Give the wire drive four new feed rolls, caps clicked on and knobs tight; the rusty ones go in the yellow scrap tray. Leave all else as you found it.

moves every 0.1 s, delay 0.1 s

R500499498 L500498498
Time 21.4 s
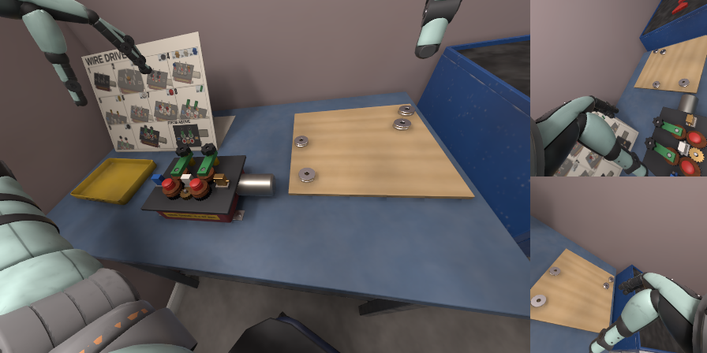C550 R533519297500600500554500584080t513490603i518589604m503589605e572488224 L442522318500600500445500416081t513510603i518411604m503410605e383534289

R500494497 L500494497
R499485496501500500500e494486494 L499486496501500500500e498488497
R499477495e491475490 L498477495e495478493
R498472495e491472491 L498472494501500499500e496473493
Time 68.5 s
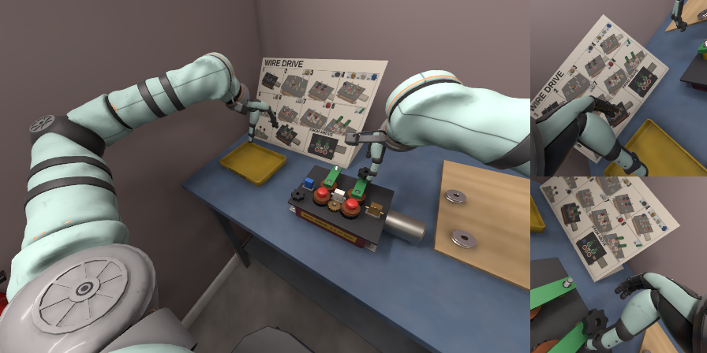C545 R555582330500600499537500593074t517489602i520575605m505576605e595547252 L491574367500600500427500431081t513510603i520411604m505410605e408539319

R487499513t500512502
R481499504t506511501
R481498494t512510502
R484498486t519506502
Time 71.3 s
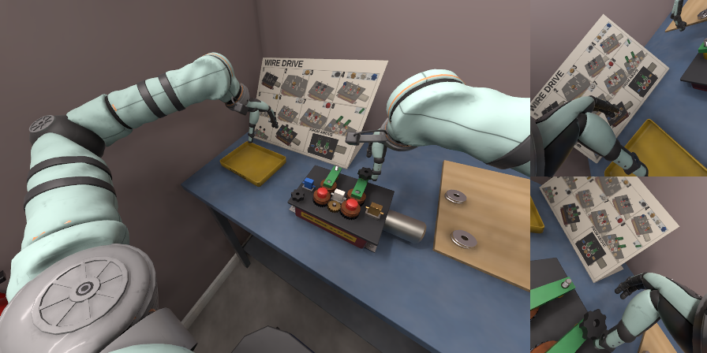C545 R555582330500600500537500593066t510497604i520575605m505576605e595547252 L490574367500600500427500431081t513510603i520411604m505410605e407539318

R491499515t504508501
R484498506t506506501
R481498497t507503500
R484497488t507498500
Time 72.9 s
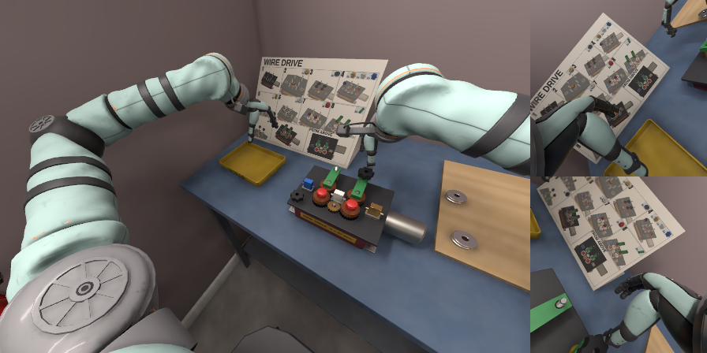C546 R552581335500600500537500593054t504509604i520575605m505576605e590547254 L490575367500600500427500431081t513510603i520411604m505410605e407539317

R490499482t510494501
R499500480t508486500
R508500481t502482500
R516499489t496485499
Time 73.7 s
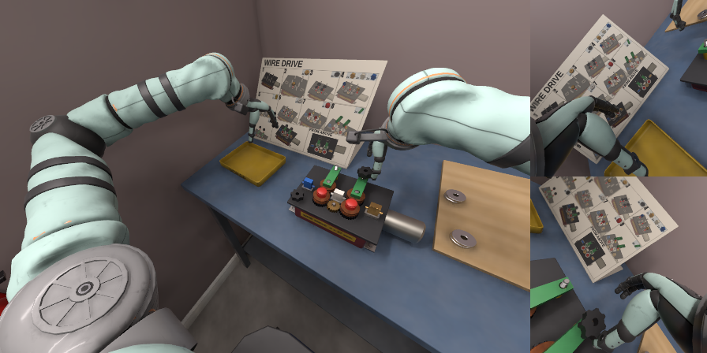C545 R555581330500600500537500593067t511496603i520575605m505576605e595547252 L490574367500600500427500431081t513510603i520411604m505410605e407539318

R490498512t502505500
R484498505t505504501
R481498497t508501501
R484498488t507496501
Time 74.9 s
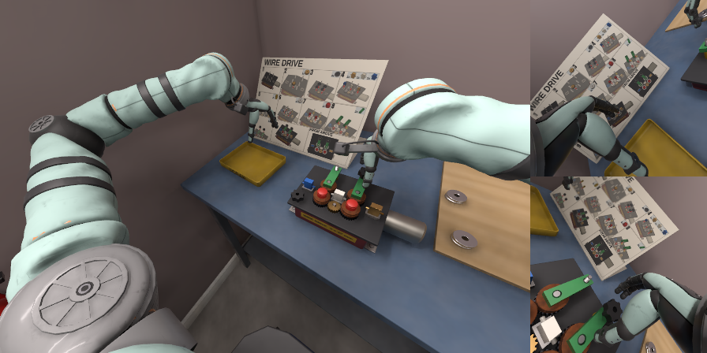C546 R548581323500600500537500593061t513502605i520575605m505576605e596544251 L490574367500600500427500431081t513510603i520411604m505410605e407539318

R501499498
hold
hold
hold
hold
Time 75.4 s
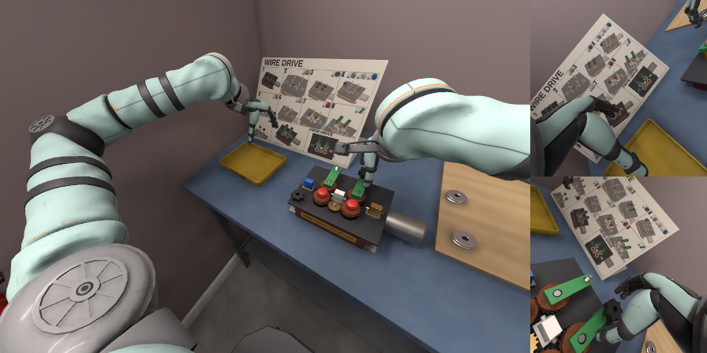C546 R548581323500600500537500593060t513503605i520575605m505576605e596544251 L490574367500600500427500431081t513510603i520411604m505410605e407539318

hold
Rt500505500i500495500m500495500
R500498498
Rt500505500i500495500m500495500
Rt500504500i500495500m500495500
Rt500504500i500495500m500495500
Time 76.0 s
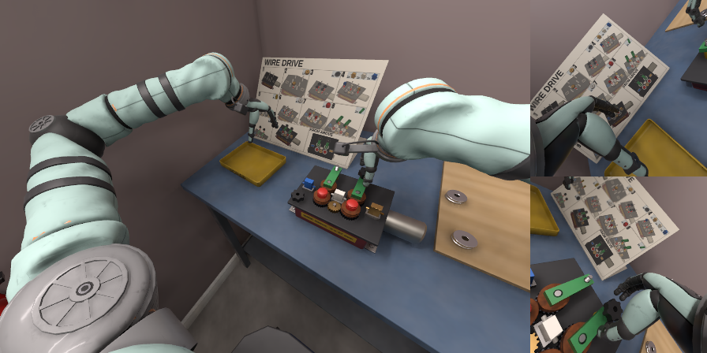C546 R548581323500600500537500593051t513507605i520571605m505571605e595544251 L490574367500600500427500431081t513510603i520411604m505410605e407539318

Rt500504500i500495500m500495500
Rt500504500i500495500m500495500
Rt500504500i500495500m500495500
Rt500504500i500495500m500495500
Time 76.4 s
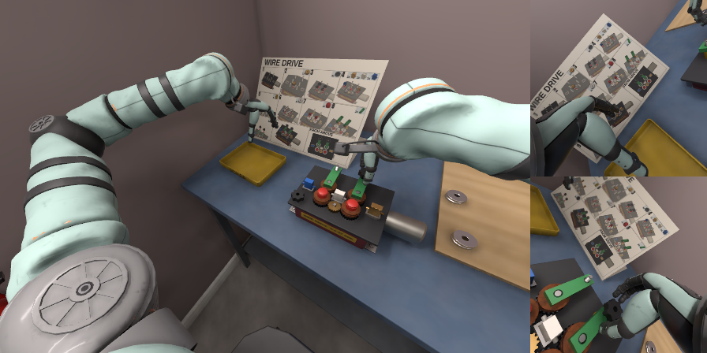C546 R548581323500600500537500593041t513511605i520565605m505565605e596544251 L490574367500600500427500431081t513510603i520411604m505410605e407539318

Rt500504500i500495500m500495500
Rt500504500i500495500m500496500
Rt500504500i500495500m500496500
Rt500505500i500495500m500496500
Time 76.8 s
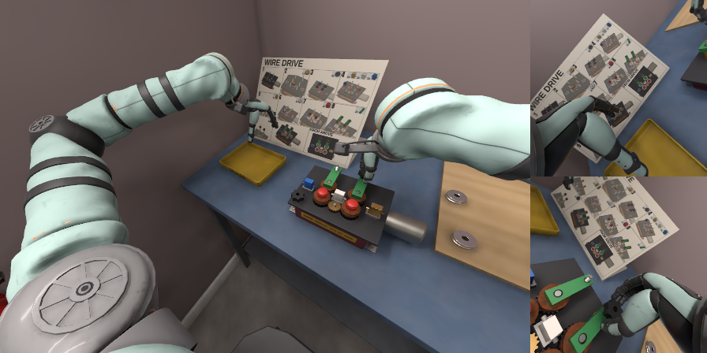C546 R548581323500600500537500593030t513516605i520559605m505559605e596544251 L490574367500600500427500431081t513510603i520411604m505410605e407539318

Rt500505500i500495500m500496500
Rt499500500i500499500m500495500
Rt500505499i499497499m500499499
Rt501513497i499494498m500496498
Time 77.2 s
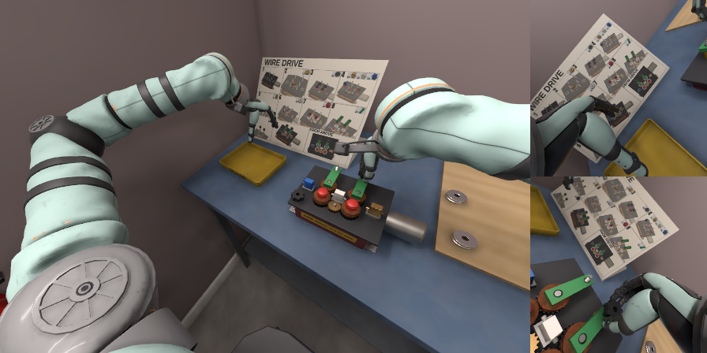C546 R548581323500600500537500593025t513518605i521556606m505556606e596544251 L490574367500600500427500431081t513510603i520411604m505410605e407539318

Rt502521494i498490497m500493497
R500499498500487500500t502521494i498490497m500491497
R500499498500465500500t502521494i498489497m500490497
R501499498500450501500t502520494m500490496
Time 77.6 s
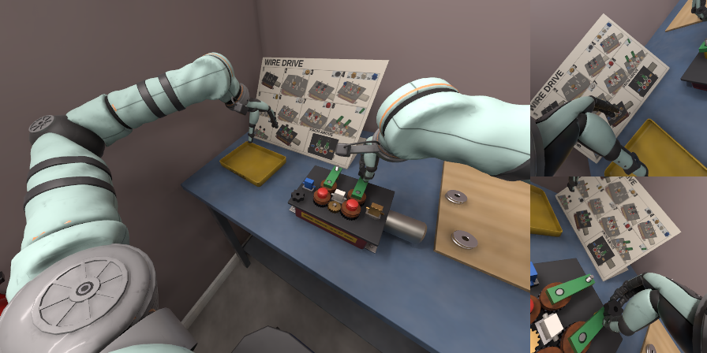C546 R548581323500600500529500596022t513520604i520555605m505556605e597546250 L490574367500600500427500431081t513510603i520411604m505410605e408539318

R501499498500446501500e510536492
R501499499500446500500i499488496
R500499499500446500500
R500497499501458501500
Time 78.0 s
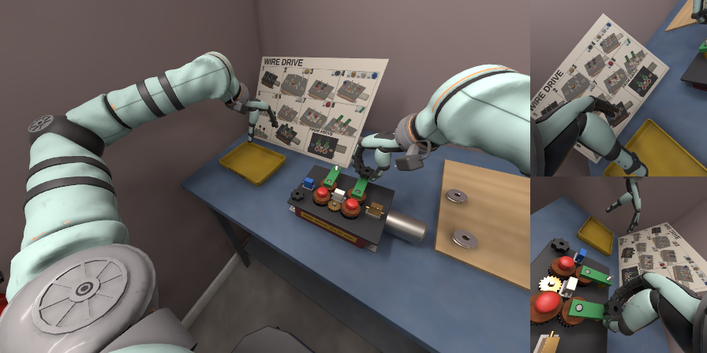C546 R548581322501600499453501588022t513520604i520555606m506556605e601559246 L490574367500600500427500431081t513510603i520411604m505410605e407539318

R500495499501480502500
R501492498500495501500
R500489498
R500490499
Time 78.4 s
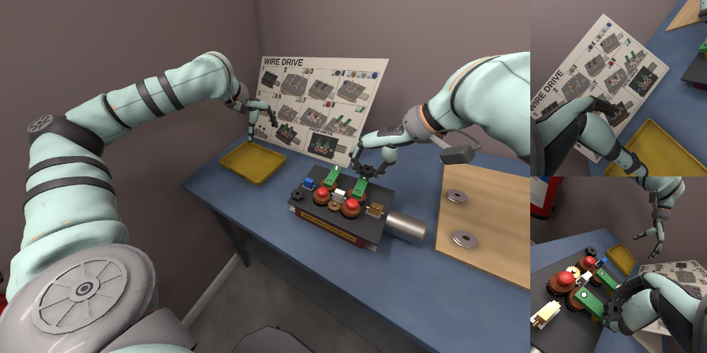C546 R548579322499600500423499564022t513520604i521554605m506556605e599561248 L490574366500600500427500431081t513510603i520411604m505410605e407539317

hold
hold
R500498498
hold
hold
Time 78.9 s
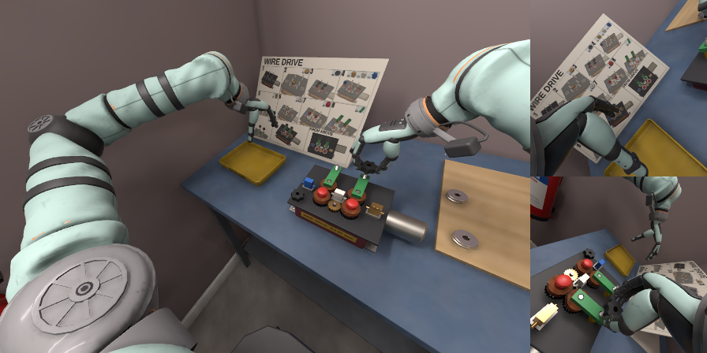C546 R548577322500600500423500564022t513520604i521554605m506556605e598559249 L490574366500600500427500431081t513510603i520411604m505410605e407539317

R499499494500499500500
R498499488
R497498481500499500500
R496497474500498500500
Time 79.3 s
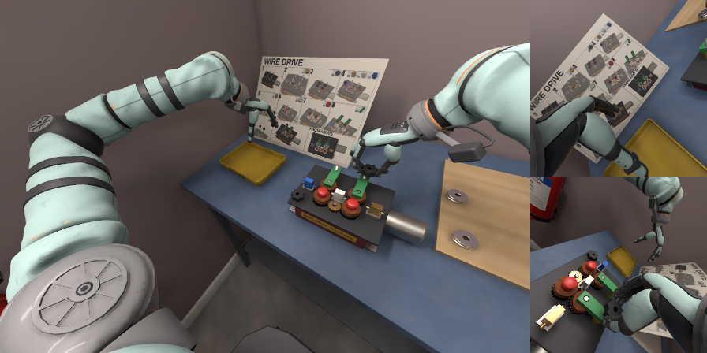C546 R547577319500600500423500563022t513520604i521554605m506556605e600560247 L490574366500600500427500431081t513510603i520411604m505410605e407539317

R494498467500498500500
R493499462500498500500
R493500460499498500500
R493503462499498500500e512506484
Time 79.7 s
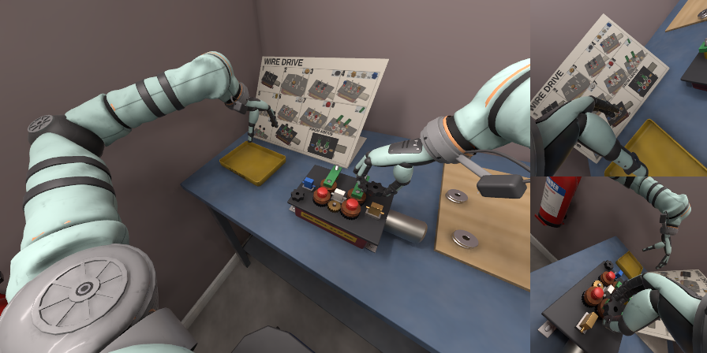C546 R544577305500600501421500561022t513520604i521554605m506556605e606560241 L490574367500600500427500431081t513510603i520411604m505410605e407539317

R494507469e508509487
R496511479499499500500
R498515488
R500519495
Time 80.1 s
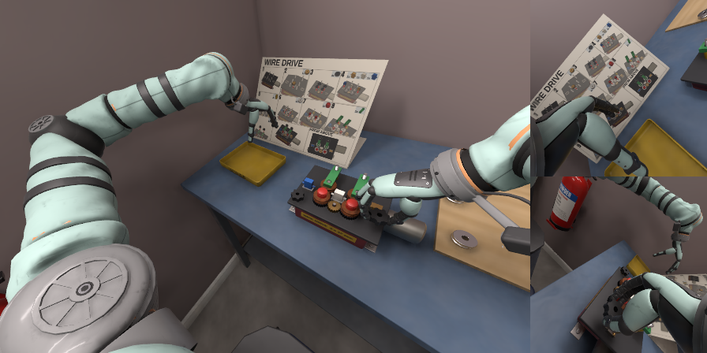C545 R542582294500600500420500560022t513520604i521554605m506556605e610564235 L490574367500600500427500431081t513510603i520411604m505410605e407539318

R501517499
R501513499t503521494i497490497
R500509498
R500506498
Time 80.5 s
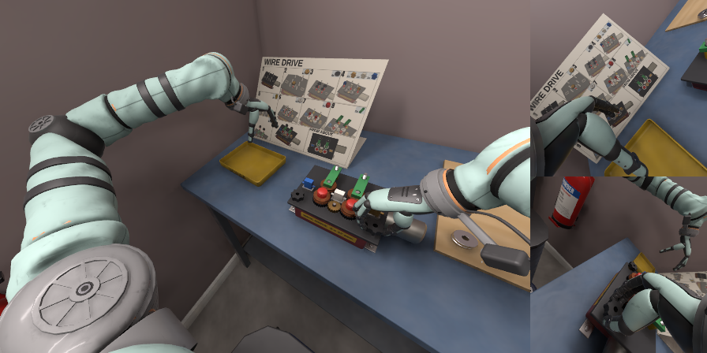C546 R542589293500600500420500559022t513520604i520554605m506556605e610569233 L490574367500600500427500431081t513510603i520411604m505410605e407539318

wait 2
Rt502516496i499492498m499493498
Rt501505499i500497499m500497499
Rt500499500i500501500m500501500
Rt500499500i500501500
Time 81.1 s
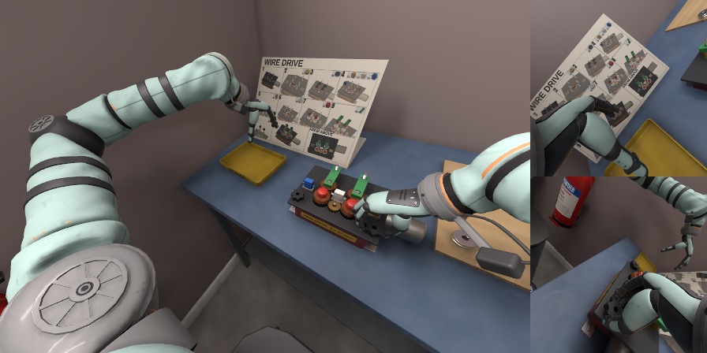C546 R542590293500600500420500559023t514519605i520555605m505556605e611570233 L490574367500600500427500431081t513510603i520411604m505410605e407539318

Rt500499500i500502500m500502500
Rt500498500i500502500m500503500
Rt500496500i500507500m500506500
R500499499i500506500m500506500
Rt499499500i500504500m500507501
Rm500507501
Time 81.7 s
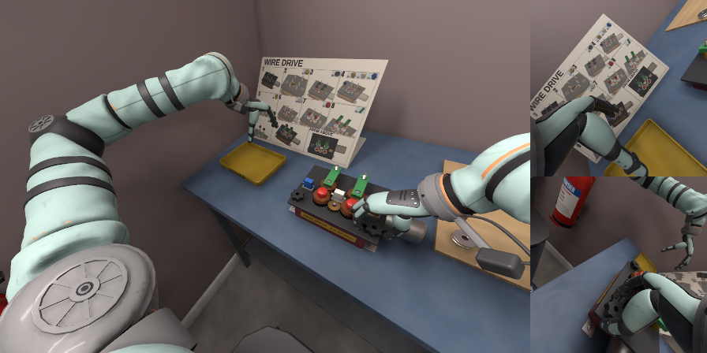C545 R542591293500600500420500559032t514515605i520562606m506559604e610570233 L490574367500600500427500431081t513510603i520411604m505410605e407539318

Rm500507501
R500496500t500501500
R500492500m499507501
R500488501
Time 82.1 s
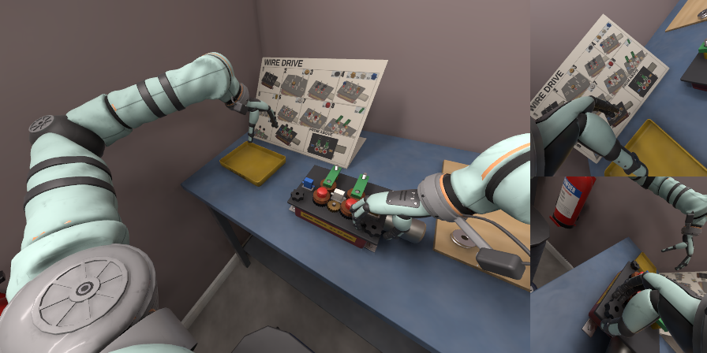C545 R542590293500600500419500559034t513515605i520563606m506562605e611570233 L490574367500600500427500431081t513510603i520411604m505410605e407539318

R500485500
R500481499m500499500
R500479499m500496500
R500480506m500495500
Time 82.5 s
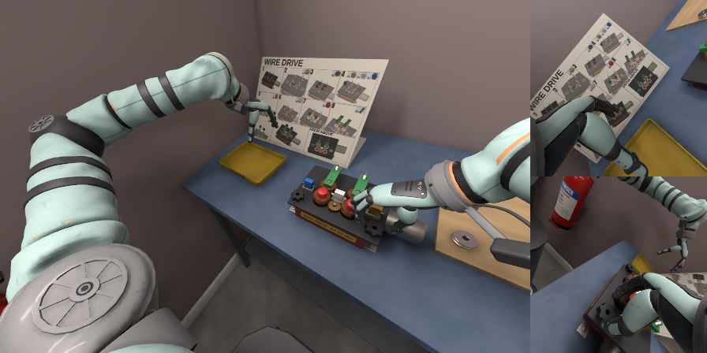C546 R542584293500600500420501559036t513516605i520563606m505567606e611565233 L490574367500600500427500431081t513510603i520411604m505410605e407539318

R501483516
R503486527
R505490535e484498521
R504495536e482501522
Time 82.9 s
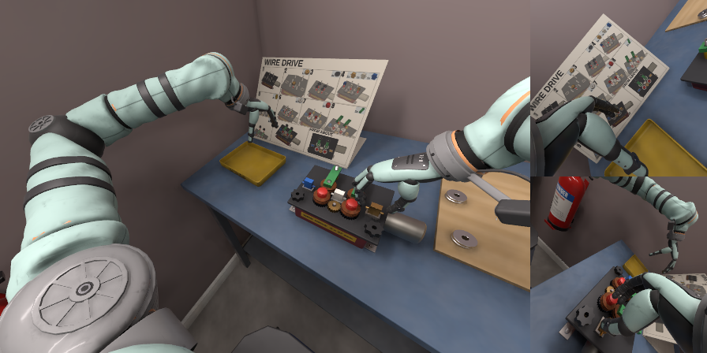C545 R543577301500600499420501559034t513516605i520563606m505563606e608560239 L490574367500600500427500431081t513510603i520411604m505410605e407539318

R504499533e482502519
R503503526
R502507517
R502512508
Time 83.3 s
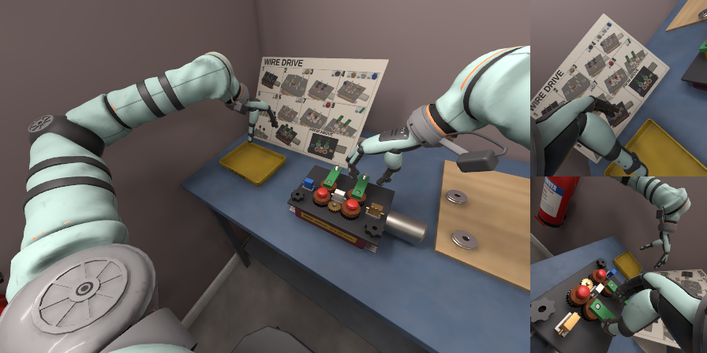C546 R544577316500600499419501559034t513516605i520563606m505563606e600560247 L490574367500600500427500431081t513510603i520411604m505410605e407539317

R501514501
R500513499
R500510498
R500507498
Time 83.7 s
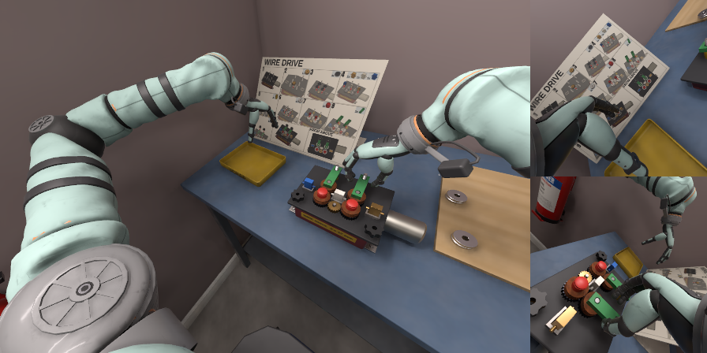C546 R545583318500600500420500559034t513516605i520563606m505563606e599564247 L490574367500600500427500431081t513510603i520411604m505410605e407539318

R500504498
hold
hold
R501499499
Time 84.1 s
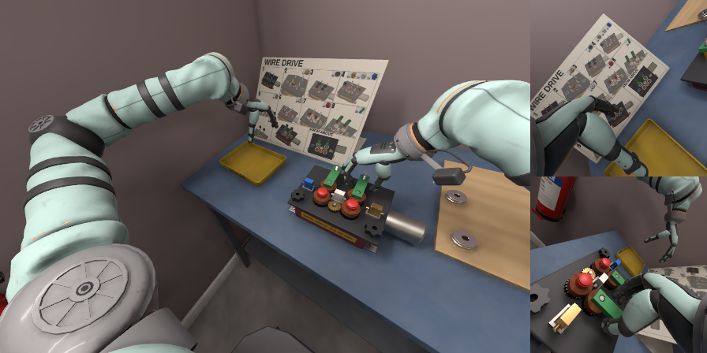C546 R545586318500600500420500559034t513516605i520563606m505563606e600566247 L490574367500600500427500431081t513510603i520411604m505410605e407539318

hold
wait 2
Rt500505500i500494500m500494500
R499498499
Rt500505500i500494500m500494500
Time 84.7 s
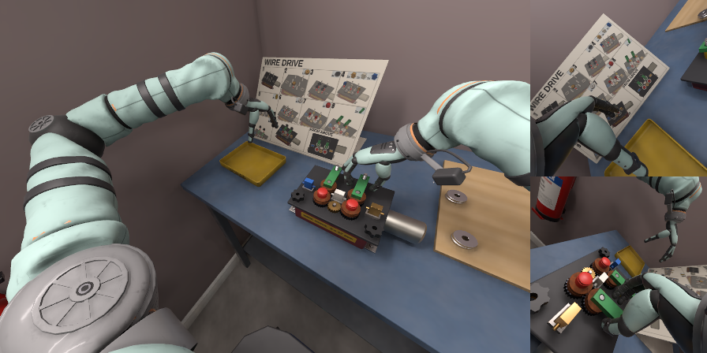C546 R545586318500600500420500559032t513517605i520562606m505561606e599566247 L490574367500600500427500431081t513510603i520411604m505410605e407539318

Rt500505500i500494500m500494500
Rt500505500i500494500m500494500
Rt500505500i500494500m500494500
Rt499500500i500494500m500498500
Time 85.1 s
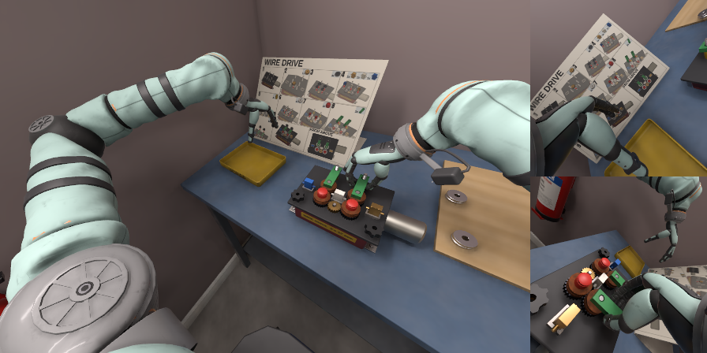C546 R545586318500600500420500559018t513522605i520554606m505554606e599566247 L490574367500600500427500431081t513510603i520411604m505410605e407539318

Rt500504499i499497499m500498499
Rt501511497i499496498m500495497
Rt501517495i498494497m500493497
R501496498i499493497m500493497
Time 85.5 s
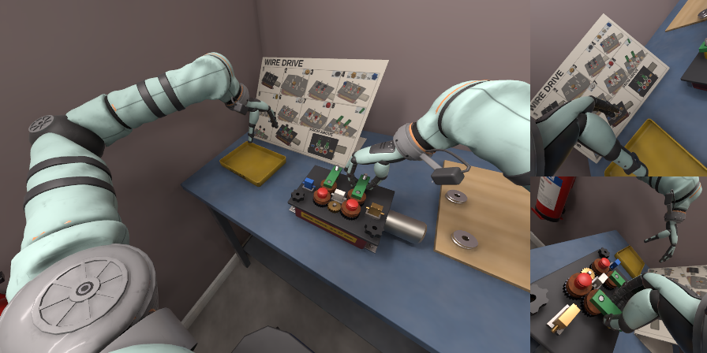C546 R545586318500600500420500559016t513523605i520552606m505552606e599566247 L490574367500600500427500431081t513510603i520411604m505410605e407539318

R500491498t501516495i499492497m500493497
R500484499m499492497
R500479499
R504480496i498492498
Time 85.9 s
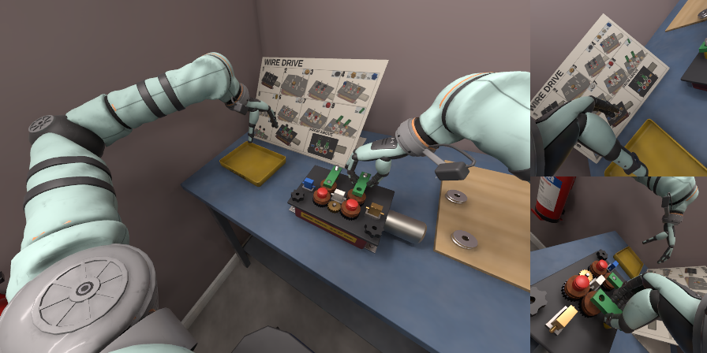C546 R545582318500600500420500560015t513524604i521551605m506552605e599564247 L490574367500600500427500431081t513510603i520411604m505410605e407539318

R512486491
R520496488
R524505486
R522510487
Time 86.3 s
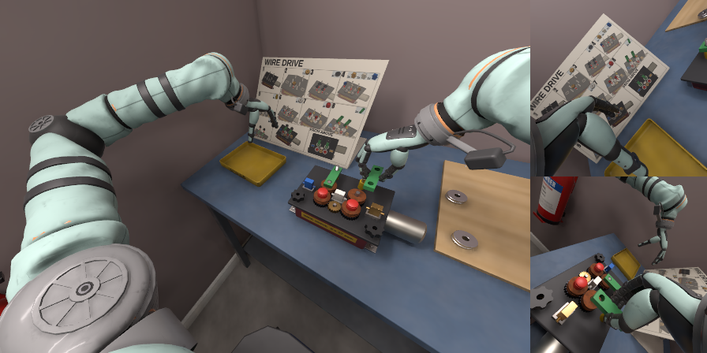C546 R550577316500600500420500560015t513524604i520552606m505551606e603561245 L490574367500600500427500431081t513510603i520411604m505410605e407539318

R515514490
R508515494500500500500
R503516497
R501515498
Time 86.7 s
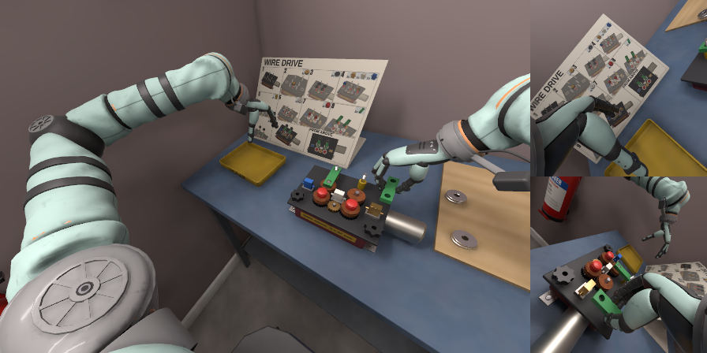C545 R556583312500600500420500560015t513524604i520552606m505551606e607566239 L490574367500600500427500431081t513510603i520411604m505410605e407539318

R500513499
R500510499
R500506498
R500503498
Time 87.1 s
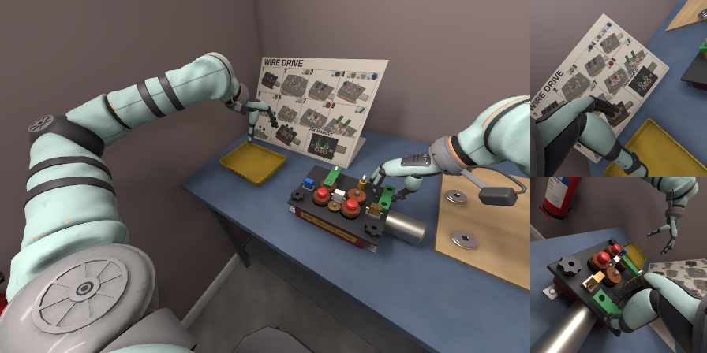C546 R557590312500600500420500560015t513524604i520552606m505551606e607570238 L490574367500600500427500431081t513510603i520411604m505410605e407539318

hold
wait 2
Rt500508498i499496499m500496499
Rt500499500i500499500m500499500
Ri500501500m500501500
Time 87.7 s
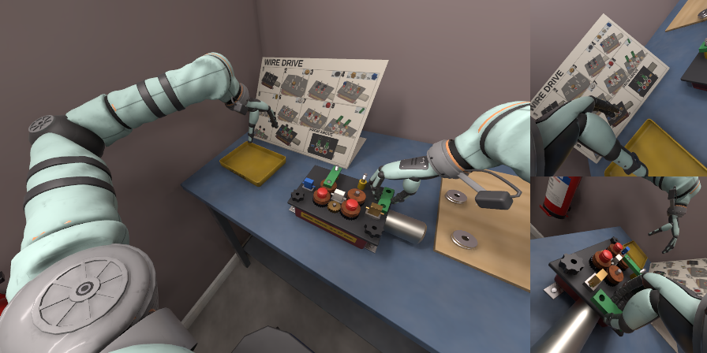C546 R557591312500600500420500560016t513524604i520552606m505552606e607571238 L490574367500600500427500431081t513510603i520411604m505410605e407539318

Rt500499500i500502500m500502500
Rt500499500i500503500m500503500
Rt500498500i500503500m500503500
Rt500492500i500509500m500510500
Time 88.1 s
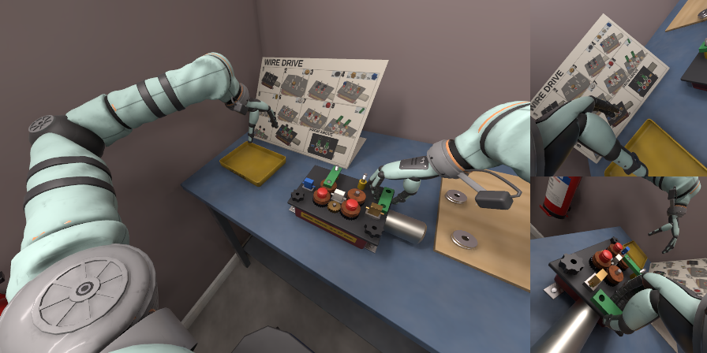C546 R557591312500600500420500560020t513521605i520554606m505554606e607571238 L490574367500600500427500431081t513510603i520411604m505410605e407539318

Rt500494500
Rt500496500m500506500
hold
hold
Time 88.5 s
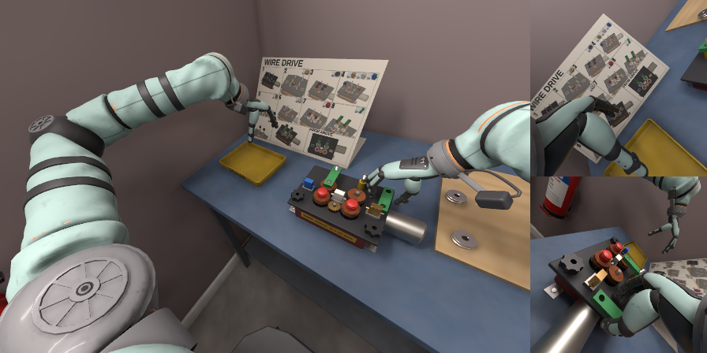C546 R557591312500600500420500560034t513516605i520562606m505563606e607570238 L490574367500600500427500431081t513510603i520411604m505410605e407539318

Ri500500499m500500499
R500496499
R500491499t500501500
R500485498
R500479498m501501500
R495476502
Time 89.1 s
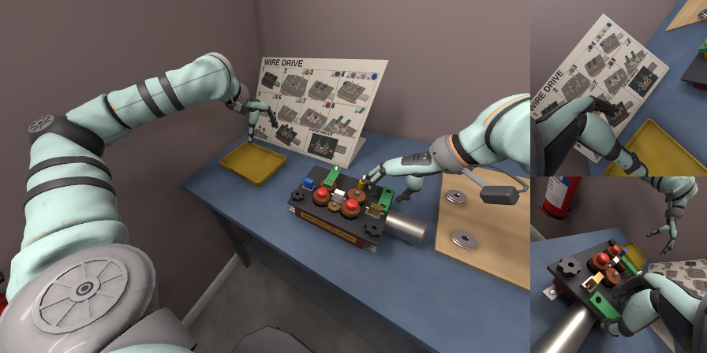C546 R557588312500600500420500560034t513516605i520563605m505562605e607568238 L490574367500600500427500431081t513510603i520411604m505410605e407539318

R486477508
R476481514
R468485519
R464489522
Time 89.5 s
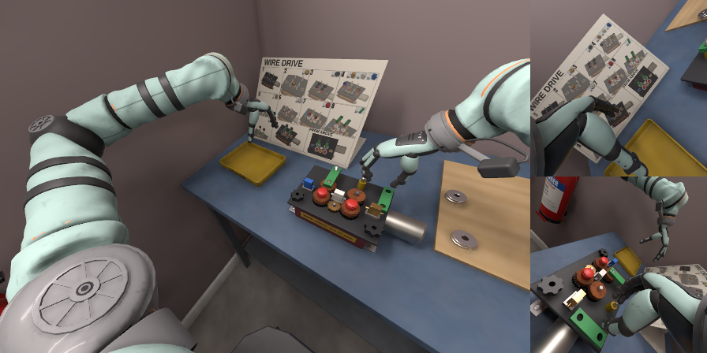C545 R550579316500600500420500559034t513516605i520563605m506563605e603561244 L490574367500600500427500431081t513510603i520411604m505410605e407539318

R464493521
R469498518
R477505513
R486510507
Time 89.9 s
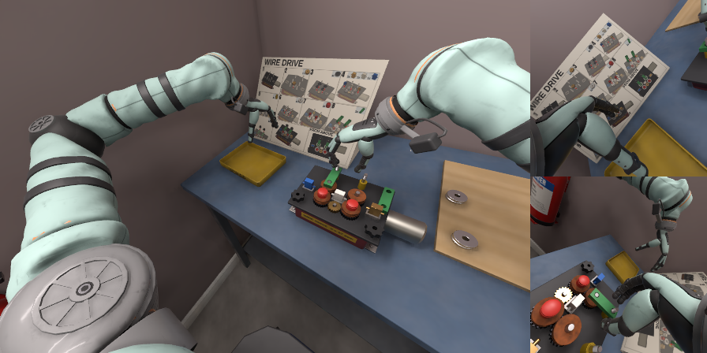C546 R536576325500600499420501559034t513516605i520563605m506563605e591557255 L490574367500600500427500431081t513510603i520411604m505410605e407539317

R495513502
R500513499
R501511498
R500509498
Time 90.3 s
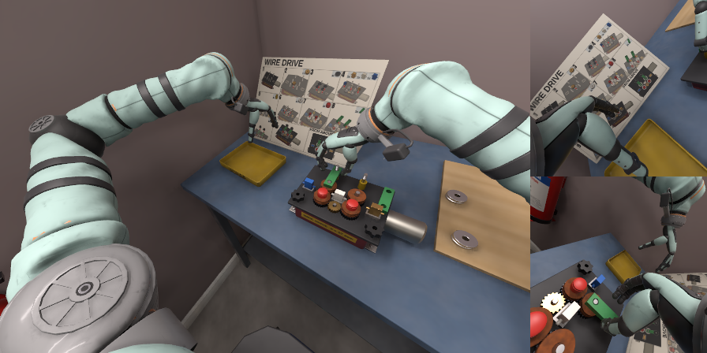C546 R532582328500600500420500559034t513516605i520563605m506563605e588561257 L490574367500600500427500431081t513510603i520411604m505410605e407539318

R500506499
R500502499
hold
hold
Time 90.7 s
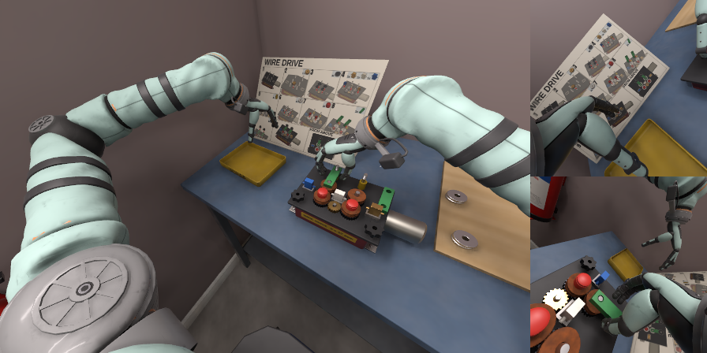C546 R532586328500600500420500560034t513516605i520563605m506563605e588563256 L490574367500600500427500431081t513510603i520411604m505410605e407539318

R501499498
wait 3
Rt500505500i500496500m499495500
hold
Rt500505500i500496500
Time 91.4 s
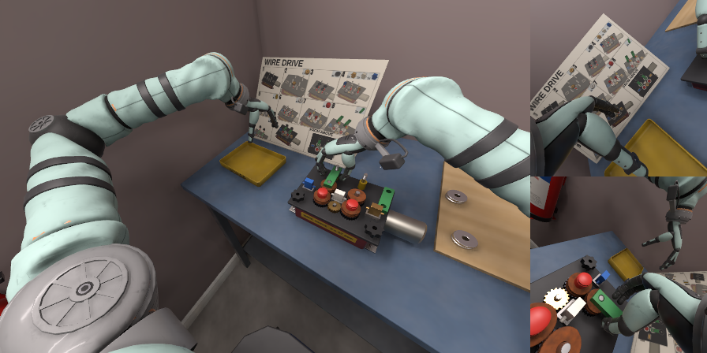C546 R532586328500600500420500560030t513518605i520561605m505561605e588563256 L490574367500600500427500431081t513510603i520411604m505410605e407539318

Rt500505500i500496500m500495500
Rt500505500i500496500
Ri500496500m500496500
Ri500496500m500495500
